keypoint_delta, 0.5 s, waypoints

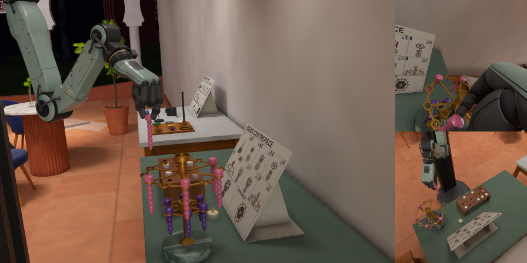R -155 204 1104, 2 100 -1, 82 -2 -57, 8, tips 20 37 148, 21 74 149, 8 53 78, -13 51 69. Camera 594, -1 23 97, 100 5 0

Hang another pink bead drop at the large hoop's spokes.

R500518432508499494495499503t500504499i500496499m500500500r500500500
